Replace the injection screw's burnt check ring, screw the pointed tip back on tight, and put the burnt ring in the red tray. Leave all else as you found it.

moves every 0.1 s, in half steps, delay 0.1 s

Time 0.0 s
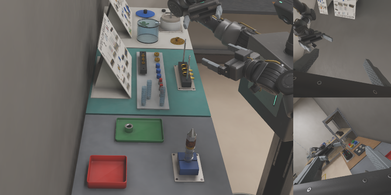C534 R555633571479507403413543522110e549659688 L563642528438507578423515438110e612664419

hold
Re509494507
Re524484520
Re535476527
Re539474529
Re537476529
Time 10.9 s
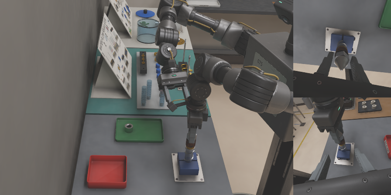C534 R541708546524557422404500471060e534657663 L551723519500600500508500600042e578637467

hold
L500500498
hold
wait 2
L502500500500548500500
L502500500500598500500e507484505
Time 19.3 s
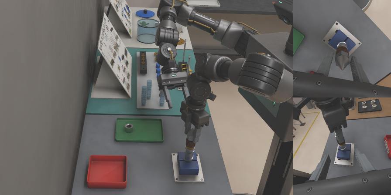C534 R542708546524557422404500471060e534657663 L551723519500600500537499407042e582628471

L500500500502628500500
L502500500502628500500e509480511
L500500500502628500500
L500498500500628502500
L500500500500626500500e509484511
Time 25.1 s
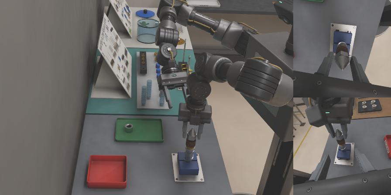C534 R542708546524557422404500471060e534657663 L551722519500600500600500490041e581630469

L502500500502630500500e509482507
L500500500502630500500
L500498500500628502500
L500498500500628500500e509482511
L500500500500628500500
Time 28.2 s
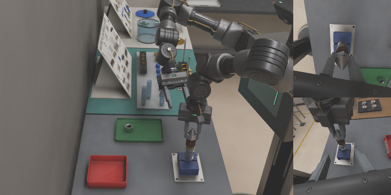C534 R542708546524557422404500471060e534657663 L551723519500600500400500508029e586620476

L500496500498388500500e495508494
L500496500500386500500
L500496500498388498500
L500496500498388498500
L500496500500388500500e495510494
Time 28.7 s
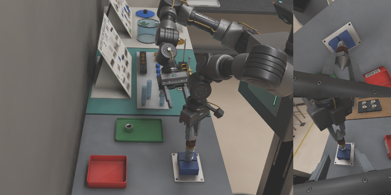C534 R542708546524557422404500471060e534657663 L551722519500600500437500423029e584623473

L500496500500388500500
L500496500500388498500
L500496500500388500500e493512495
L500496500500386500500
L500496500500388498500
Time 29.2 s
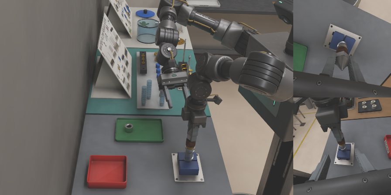C534 R542708546524557422404500471060e534657663 L551722519500600500527500404029e582627471

L500496500500388498500e495510494
L500496500500388500500
L500496500500388500500
L500496500500388498500
L500496500500388500500e496510496
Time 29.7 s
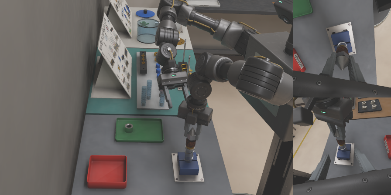C534 R541708546524557422404500471060e534657663 L551722519500600500591500458029e581630469

L500496500500388500500
L500496500500388498500
L500496500500388500500
L500496500500388500500e498508496
L500496500500390500500
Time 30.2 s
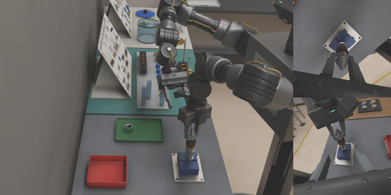C534 R542708546524557422404500471060e534657663 L551722519500600500581500559029e579634467

L500496500500396500500
L500496500500410500513e500500500
L500496500500444500500
hold
hold
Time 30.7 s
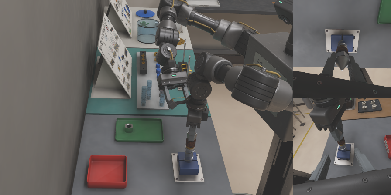C534 R542708546524557422404500471060e534657663 L551722519500600500515500599029e579635467

hold
hold
hold
L502502500
hold
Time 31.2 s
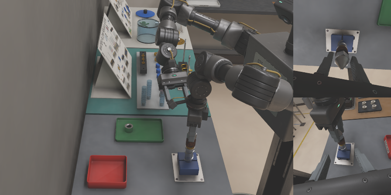C534 R542708546524557422404500471060e534657663 L551722519500600500514500599042e579635467

hold
hold
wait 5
L500500500500548500500e504490504
L500500500500596500500
L502500500500626500500
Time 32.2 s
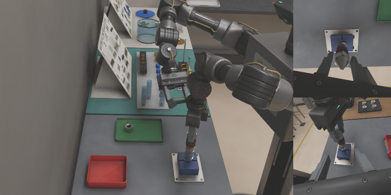C534 R542708546524557422404500471060e534657663 L551722519500600500523500597042e579634467

L502500500500626500500e507482507
L500500500500628500500
L500500500500628500500
L500500500500626500500e507484509
L500498500500628500500
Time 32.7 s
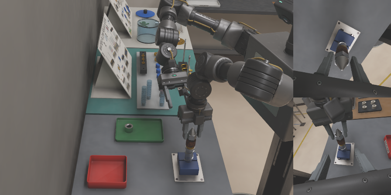C534 R542708546524557422404500471060e534657663 L551722519500600500599500514042e581631469

L500498500500628500500
L500500500500626500500e509482509
L500500500500626500500
L500500500500626500500
L500498500502626500500e507484509
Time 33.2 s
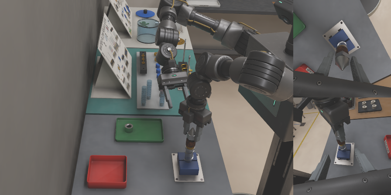C534 R542708546524557422404500471060e534657663 L551722519500600500567500426042e583626471

L500500500502628500500
L500500500500628500500
L502500500500628500500
L500498500500626500500e509482513
L500500500500626500500
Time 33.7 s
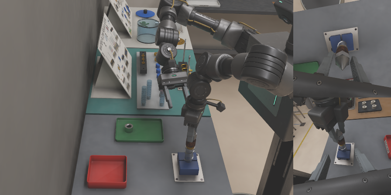C534 R542708546524557422404500471060e534657663 L551722519500600500455500411042e584623474

L500500500500626500500
L502500500502626500500e509484513
L502500498502628500500
L500498500500628500500
L500500500500626500500
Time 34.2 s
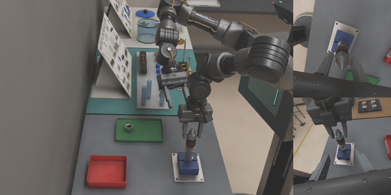C534 R542708546524557422404500471060e534657663 L551722519500600500400500498042e586619477

L500500500500620500460e510484517
L500500500500578500460
L500498500500534500460
L500498500500506500467
hold
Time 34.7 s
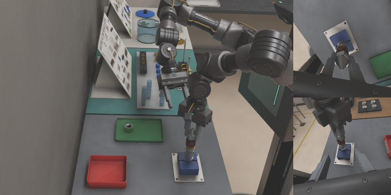C534 R542708546524557422404500471060e534657663 L551722519500600500421500562030e588616480

hold
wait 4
L500496500500456500500
L500496500500412500500
L500496500500388500500
L500496498500388500500e495510486
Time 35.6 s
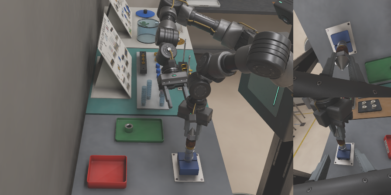C534 R541708546524557422404500471060e534657663 L551722519500600500408500538029e587617479

L500496498500388500500
L500496498500386500500
L500494500500386500500e497510488
L500494500500386500500
L500494500500386500500
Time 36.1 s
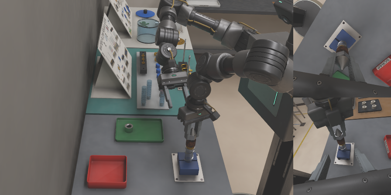C534 R541708546524557422404500471060e534657663 L551722519500600500416500446029e585620476

L500494500500388500500
L500494500500388500500e497508492
L500494500500386500500
L500494500498386500500
L500494500498388500500
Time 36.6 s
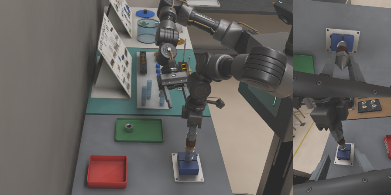C534 R541708546524557422404500471060e534657663 L551722519500600500488500401029e584624473

L500492500500388500500e495508494
L500492500500386500500e497506494
L500492500500386500500e498506496
L500492500500386498500e495510494
L500492500500386498500e495510494
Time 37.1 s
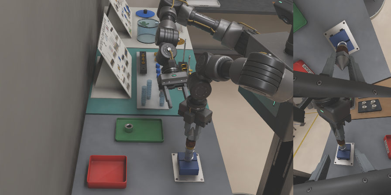C534 R541708546524557422404500471060e534657663 L551722519500600500581500441029e582627470

L500492500500386498500e495510494
L500492500500386498500
L500492500500386498500
L500490500500386498500
L500490500500394498500e498506498
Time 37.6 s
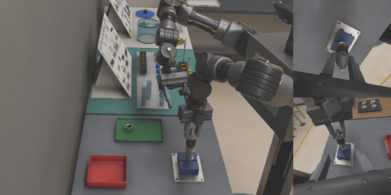C534 R541708546524557422404500471060e534657663 L551722519500600500594500534029e581631468

L500490500500430498500
hold
hold
L500500500500500500500
hold
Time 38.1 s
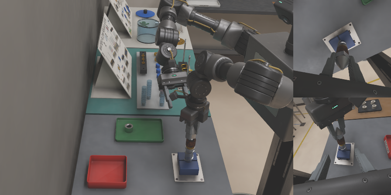C534 R542708546524557422404500471060e534657663 L551721519500600500566500575029e580632468

hold
L500492500
L502484500
L503468494
L507454483500496500500
R502500498 L511442463500492500500
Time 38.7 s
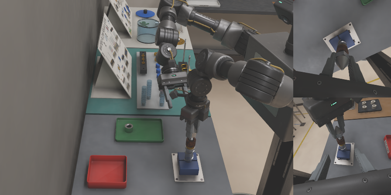C534 R541708546524557422404500471060e534657663 L551718519501600500566500575029e582630468

R503502494500498500497 L517440442500490500500e553458461
R508510481 L523448422500486500500e563460446
R513522467502500500500 L526460407500484500500e571466439
R521536446 L529474399500482500500e570482433
R526546431504500502496 L531482393500482500500e570494430
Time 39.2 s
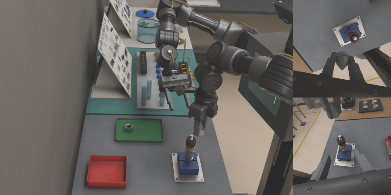C534 R543710543525557422405500470057e532657659 L556705504500600500558500581029e595622457

R529550423 L533490393498484500500e571494437
R529550423502500502497 L531492393498484500500e573490445
R526546433502502500500 L530492403498484500500e566494454
R521540444 L525492417500486500500e555502459
R516534456 L519494440500490498500
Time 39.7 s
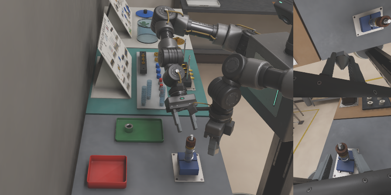C534 R549722525524560424405500470050e526663639 L563703478500600500546500589029e613620441

R511528467 L511496463
R506518477 L505498484
R505510488 L502498496498498500500
hold
hold
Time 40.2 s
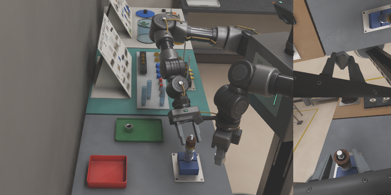C534 R552728517524560424405500470050e525667629 L566702468500600500541500591029e618621436

R500500500
R500500500500500500460
R500500500500500500460
R500498500500500500460
R500498500500500500466
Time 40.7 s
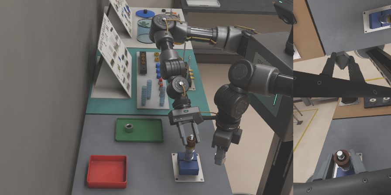C534 R552728517524560424404500470039e525668629 L566702468500600500541500591029e618621437

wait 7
R500498502
hold
hold
hold
R502492500
R502484500
R500468502
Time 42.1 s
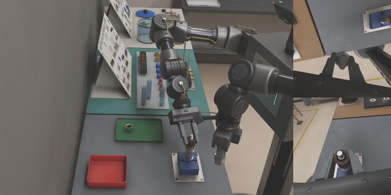C534 R552728517524560424404500470033e525667629 L566702469500600500541500591029e618621437

R500456502
R494446501500502500500
R484444497500504500500
R461452493502512500500
R439466489504520500500
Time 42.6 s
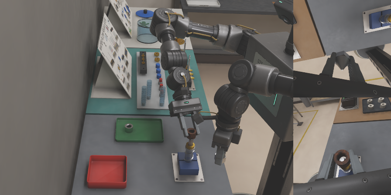C534 R551717517523560423404500472033e526660631 L566702469500600500541500591029e618621437

R414480486504530500500 L500500502
R398490483506534499500e505480486
R390496484506538499500
R390500484506538499500
R394516485506538499500
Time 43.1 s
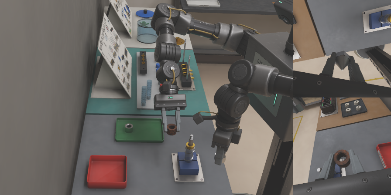C534 R530712513505563423400502495033e527655628 L566702469500600500541500591029e618621437

R398530485506538499500
R402546487506538499500
R405556488506538499500
R411562490506538499500e498530452
R411564490506538501500e499534446
